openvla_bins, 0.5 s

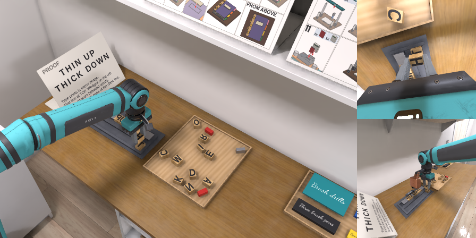R -151 67 1368, 0 67 74, -64 57 -51, 33. Base. Camera 1137, 1 -67 -75

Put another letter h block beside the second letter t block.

117 137 146 127 121 121 66 128 128 128
